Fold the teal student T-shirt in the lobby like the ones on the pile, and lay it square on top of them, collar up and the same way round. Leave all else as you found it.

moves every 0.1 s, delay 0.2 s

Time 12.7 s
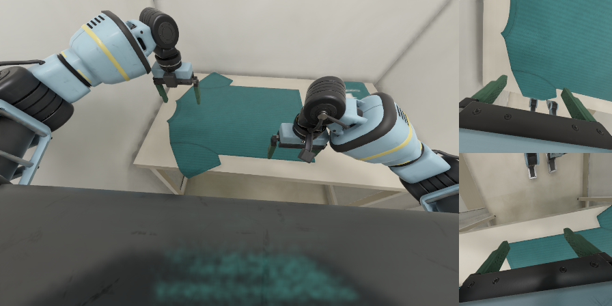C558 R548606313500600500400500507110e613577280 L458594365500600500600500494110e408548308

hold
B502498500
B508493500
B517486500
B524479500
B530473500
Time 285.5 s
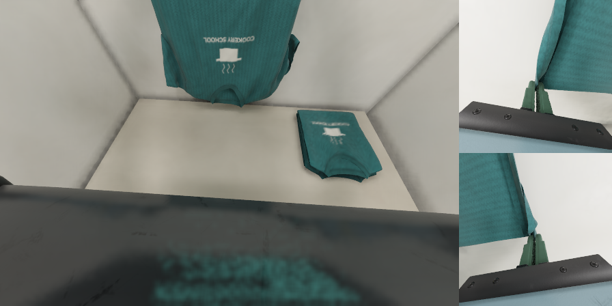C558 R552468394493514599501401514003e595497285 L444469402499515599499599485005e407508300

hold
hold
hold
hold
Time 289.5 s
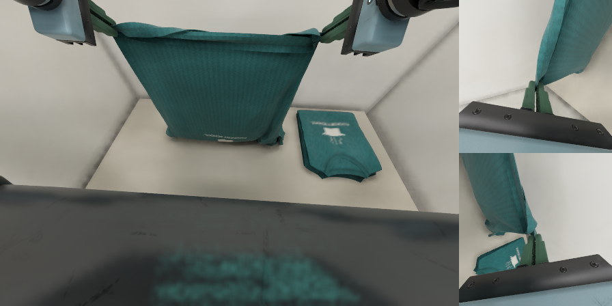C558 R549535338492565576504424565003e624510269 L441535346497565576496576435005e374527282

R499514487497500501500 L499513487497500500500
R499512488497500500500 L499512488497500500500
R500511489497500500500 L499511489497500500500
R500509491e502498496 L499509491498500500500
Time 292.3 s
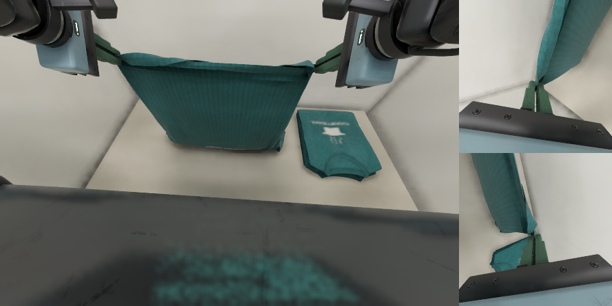C558 R548544331492570571505429571003e626512269 L440543339497570571495571430005e372529279

R501500507 L500500507 B493500500
R501500507 L500500508 B492500500
R501500508 L501499508 B491500500
R500500509 L501499509 B491500500
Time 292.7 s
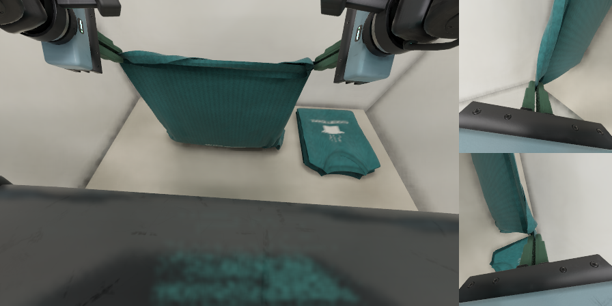C558 R548544334492570571505429571003e625512269 L440543341497570571495571430005e373530280

R500500510 L500500510 B490500500
R501500512 L500500511 B489500500
R501499511 L501500512 B488500500
R501499511 L501499512 B488500500
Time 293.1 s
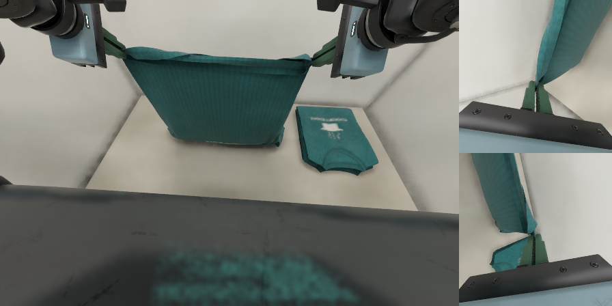C558 R549544339492570571505429571003e624513271 L441543346497570571495571430005e374530282

R501500513 L500500512 B487500499
R501500514e495498504 L500500514 B486500499
R501499514 L501500514 B486500500
R501499514 L501499514 B485500500
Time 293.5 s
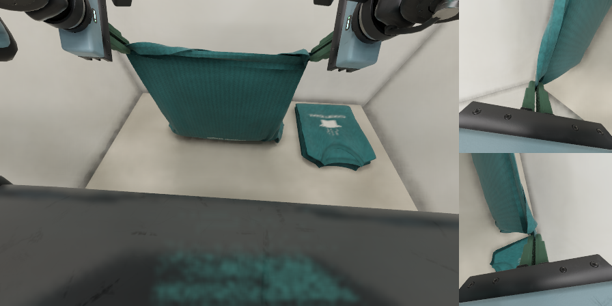C558 R549544344492570571505430571003e623513272 L441543351497570571495571430005e376530284

R501501515 L501500515 B485500500
R501500515 L501500515 B485500500
R501500516 L500500515 B484500500
R501500516 L500500516e506496505 B483500500
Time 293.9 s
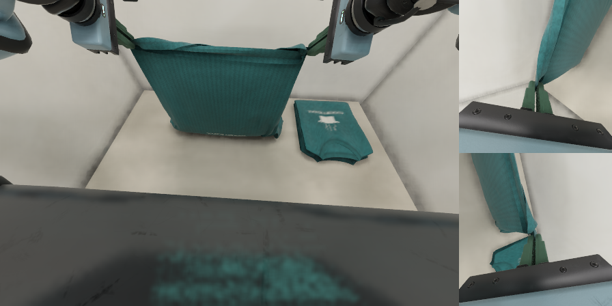C558 R549544351492570571505429571003e621514275 L441543358497570571495571430005e378531287

R501499516 L501499516 B483500500
R501499516 L501499516500500500500 B484500499
R501500517 L501500517 B484500499
R501501518 L501500517 B483500500
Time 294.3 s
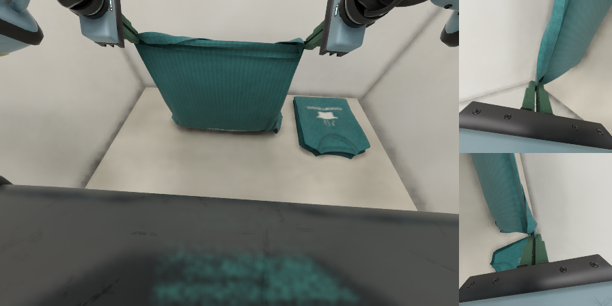C558 R550544358492570571505429571003e618514278 L442543365497570571495571430005e381530289

R501500517 L501500516 B483500500
R501498515e493497505 L500499516 B483500500
R502499516 L500499517 B483500500
R501500517 L501500517 B483500500
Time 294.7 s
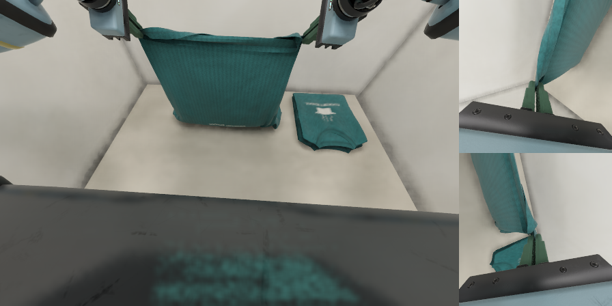C558 R550544366492570571505429571003e615514280 L442543373497570571495571429005e384530292

R501500517 L501500516 B483500500
R501500516 L501500516 B484500499
R501500516 L500500515 B484500499
R501500516 L501500516 B484500500
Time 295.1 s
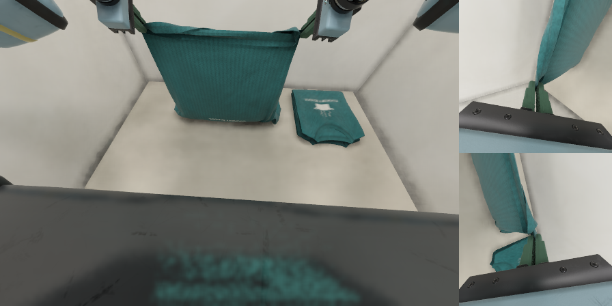C558 R551544373492570571505429571003e612515283 L443543380497570571495571429005e388530295

R501500515 L501500516 B484500500
R501499515 L500499515 B485500500
R501499515 L500500514 B486500500
R501500514 L501500514 B486500500
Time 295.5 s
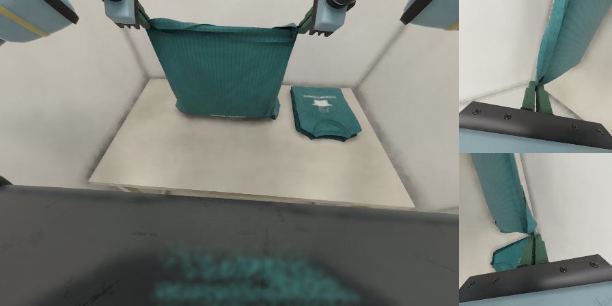C558 R551544380492570571505429571003e608516286 L443543387497571571495571429005e392530298

R501500514 L501500514e509495505 B486500500
R501500513 L500499512 B487500500
R501499511 L500499511 B488500500
R501501511 L500501512 B488500499
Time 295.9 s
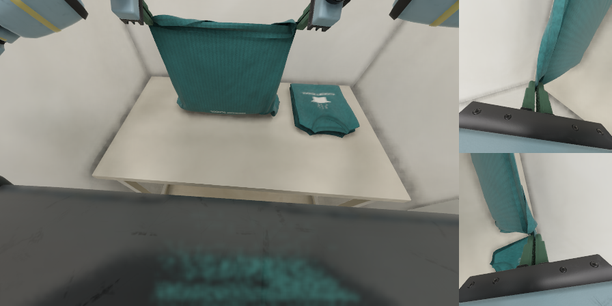C558 R551544386492570571505429571003e605517289 L443543393497570571495571429005e396529300

R501501512 L501500512 B489500499
R501500510 L501499510 B490500500
R501499509 L500500509 B490500500
R500500509 L500500508 B491500500
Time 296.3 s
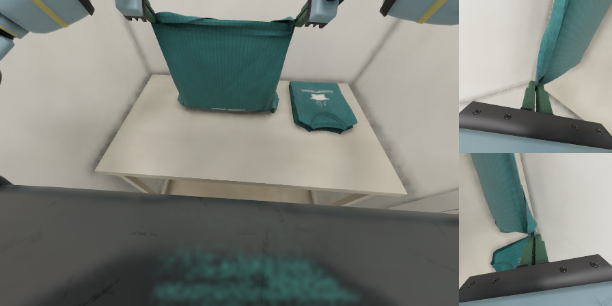C558 R552544391492570571505429571003e601517291 L444543398497570571495571430005e399529302

R500500508 L500500507 B492500500
R501500507 L500500507 B493500500
R501500506 L501500507 B494500500
R501499505 L501500505 B495500500
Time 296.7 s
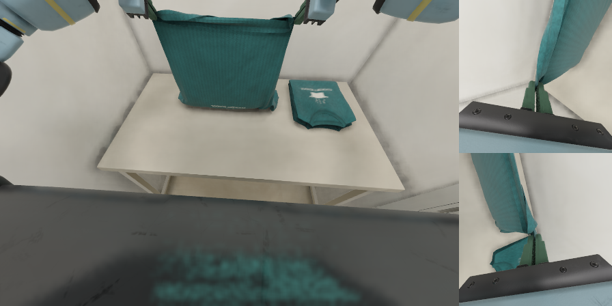C558 R552544395492570571505429571003e599518293 L444543402497570571495571430005e402529304

R500500504 L500500504 B496500500
R500500503 L499500503 B497500500
R500500503 L499500502 B498500500
L500500502 B498500500
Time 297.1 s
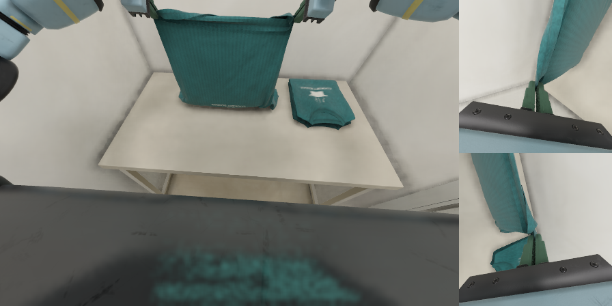C558 R552544397492570571505429571003e597518294 L444543404497570571495571430005e404529305

hold
L500500500500499500500
hold
hold
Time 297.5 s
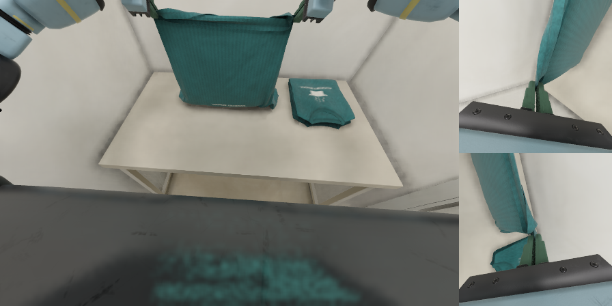C558 R552544398492570571505429571003e597519295 L444543405497570571495571430005e404529305

R500500500 L500500500
hold
hold
hold
hold
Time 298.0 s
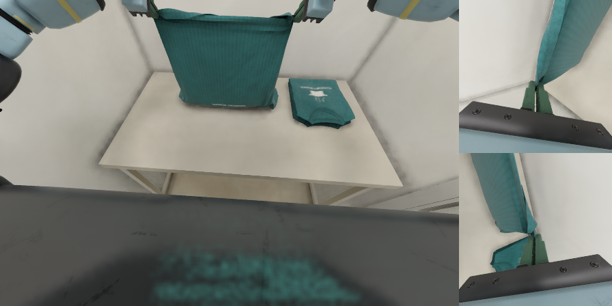C558 R552544398492570571505429571003e597518295 L444543404496570571496571430005e404529305

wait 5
R500505494499500500500 L500505494499500500500
R499511488498500500500 L500511489
R499514484498500500500 L500515486498500500500
R500516483498500500500 L499516484497500500500
R500518482497500501500 L500517482497500500500
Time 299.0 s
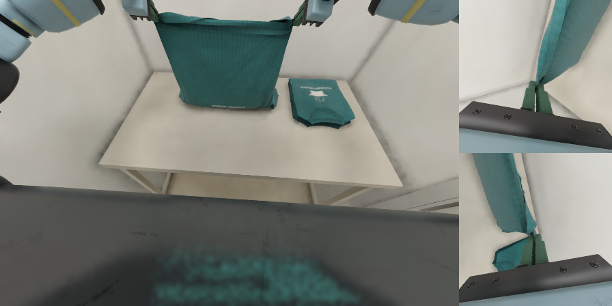C558 R551547394492571570505430572003e600519293 L444546401496571570496570429005e401531304

R499520481496500501500 L500520481497500501500
R499520479496500500500 L500521479497500501500
R498521477496500500500 L499522478496500500500
R499522476496500500500 L499524477496500500500
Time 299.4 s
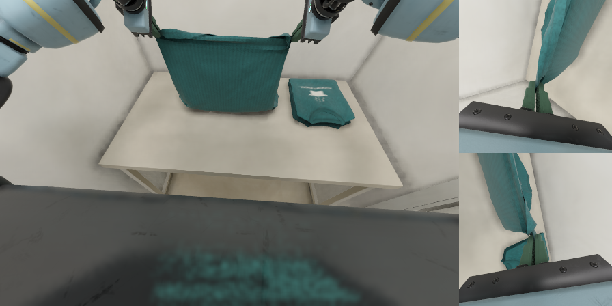C558 R551555386491574567505434575003e606522291 L444554393496574567495567426005e395534301

R499524476496500500500 L499525476496500500500
R499526475496500501500 L499527474495500500500e486507491
R499527473496500501500 L499527473495500500500
R498528472495500501500e511506493 L499528473495500501500
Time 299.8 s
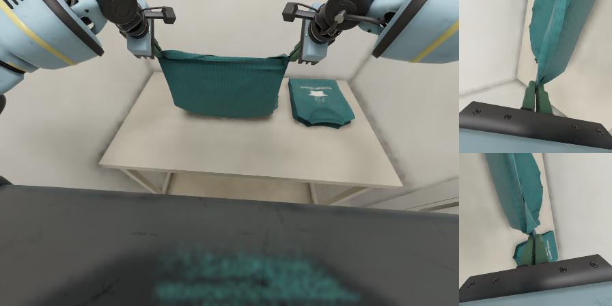C558 R550565375491577563506438578003e612525288 L444565383496578563495563422005e389539297

R498528472494500500500 L499528473495500501500
R499529472493500500500 L499530472494500500500
R498530472493499501500 L498532471492500500500
R499530472493500501500 L498531471492500501500
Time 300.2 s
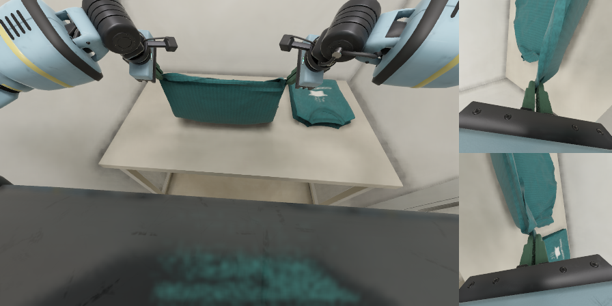C558 R550578363490582557506444582003e616528285 L443577371495582557494557418005e384543293

R499530471493500500500 L499530472493500501500
R499530472493500500500 L499530472493500500500
R499530473493500500500e504508497 L498529473493500500500
R498530474493500501500e503508498 L498529474493500501500
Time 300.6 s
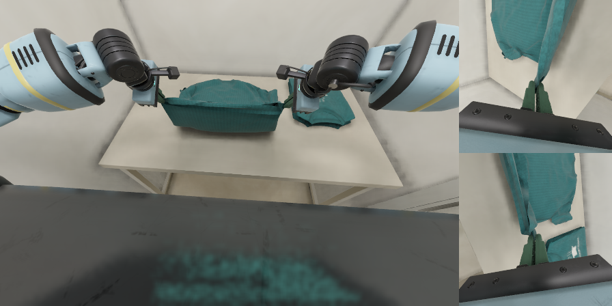C558 R549591350489587548506453588003e620534283 L443591358494588548494547412005e380548290

R498529475493500501500 L498529475493500501500
R499529475493500500500 L499529475493500500500e495507494
R499526477493500500500 L499526476493500500500
R499526478493500501500 L499526477493500501500
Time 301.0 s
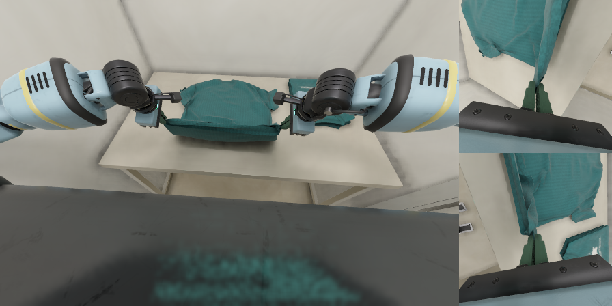C558 R548604339489592539507462592003e621538282 L442604346494592538494538408005e378551287

R499526478493500501500 L499526479493500501500
R499523479493500500500 L499523481494500500500
R498521481494500500500 L498521481494500500500
R498520483494500500500 L498520482494500500500
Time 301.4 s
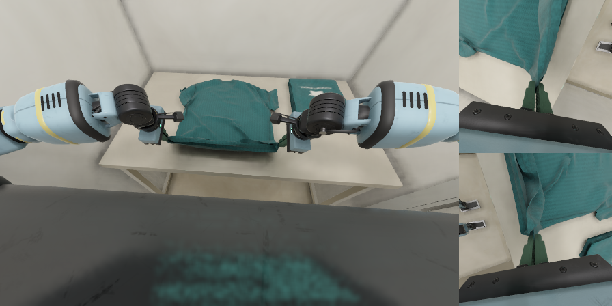C558 R548616329488595529507472596003e622543282 L441616337493596529494528404005e377555285

R499518485495500501500 L499518485495500501500
R499516487496500501500 L500516487495500501500
R500514488496500500500e499503501 L500514488496500500500
R500508493 L499509493
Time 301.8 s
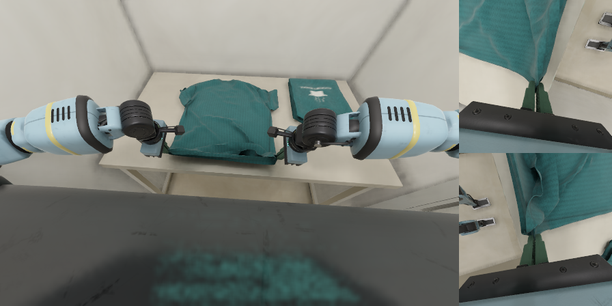C558 R547624322487597521507480598003e622547281 L441624329492598521493520402005e377558284

R499502498 L499503498499500500500
hold
hold
hold
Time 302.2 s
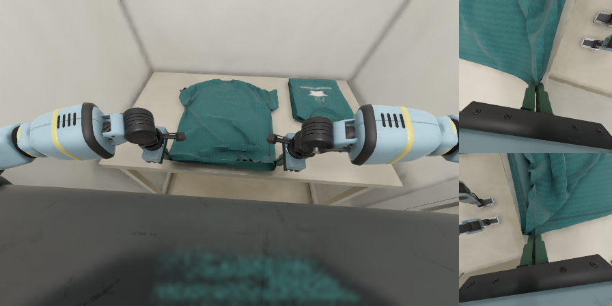C558 R547627319487597519507482598003e621547282 L441627327493598518494517402005e377559284

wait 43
R500504497498500500500 L500503497499500500500
R500508493497500500500 L499508493498500500500
R499511491497500499500 L499512489497500499500
R499512489496500499500 L499513488496500499500
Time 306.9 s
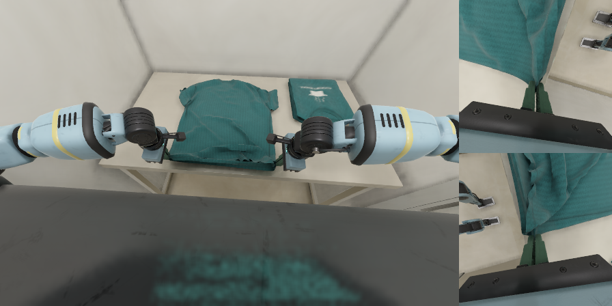C558 R547628319487598517507484598003e621548282 L441628326493598517494516402005e376560283

R499514488495500499500 L499513488495500499500
R499515487495500499500 L499514487495500499500
R499514487496500499500 L499515487496500500500e499502499
R499513488496500500500 L499514488496501500500
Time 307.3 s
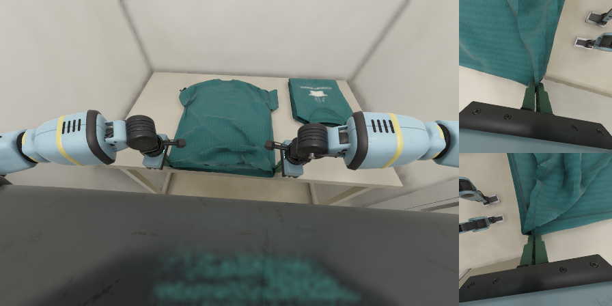C558 R547634314489599511507490599003e620551283 L440634321494599510494510401005e376562282

R499511490496500500500 L499511490496501499500
R500508492497500499500 L499507492497500499500
R500505496 L500497495499500501500
R500501499499500500500 L501487498500500503500
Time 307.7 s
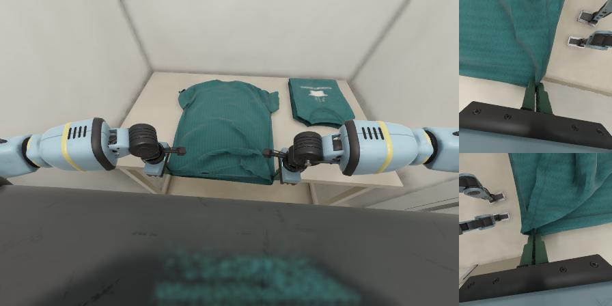C558 R546639309489599505507496600003e619554283 L440639316495600504493504400005e376563281

L503480501500500504500
L506479501500499505500
L508479501500499505500
L510480502500500506500
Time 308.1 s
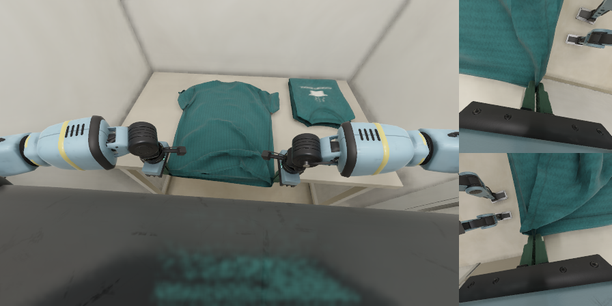C558 R546640308490599504507497600003e619554283 L441633315491599504493504400005e377561284

R500500500 L514483502500500507500
L518485501500500507500
L523487501500500507500
L527489501501500508500
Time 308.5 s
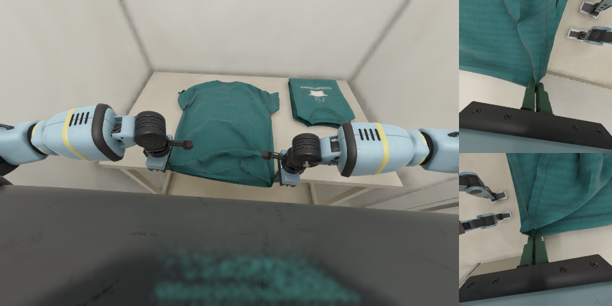C558 R546640308490599504507497600003e619554283 L446625316481598505493503400005e385560292

L529494501501499508500e539500525
L530498501500499508500e541494525
L529504501500500508500e543489524
L527511501500500508500e543489520
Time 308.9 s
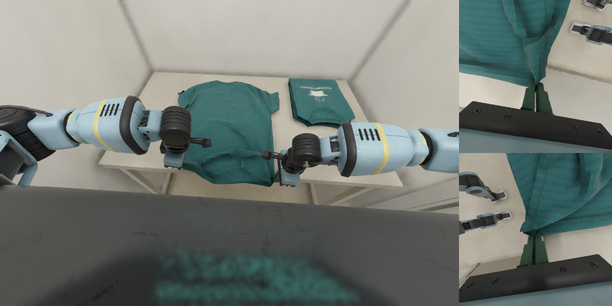C558 R546640308490599504507497600003e619554283 L458621316470595505494503400005e401559303

L524514502501500507500e540497514
L522516501501500506500e537500510
L519517499500500504500e532499508
L516516499500500503500e526502505
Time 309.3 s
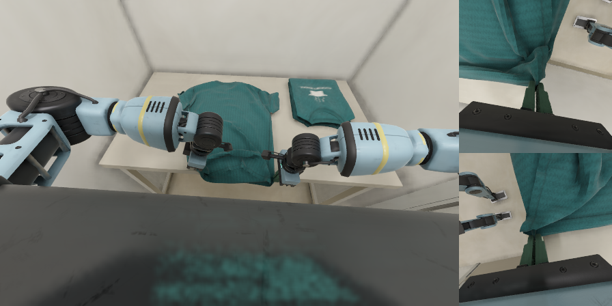C558 R546640308490599504507497600003e618554283 L470627317459591506493503400005e420557310

L513517499500500502500
L512517499500500501500
L510515500500500501500
L507514500
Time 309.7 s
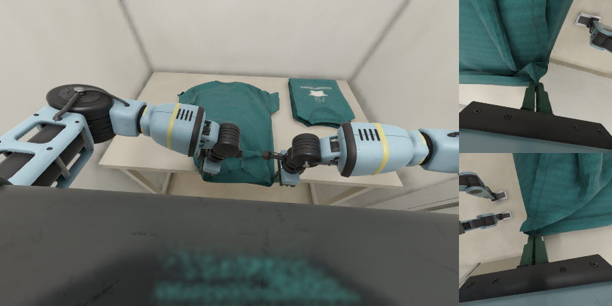C558 R546640308490599504507497600003e619554283 L476634316454589506493503400005e429560311

L504508500
hold
hold
hold
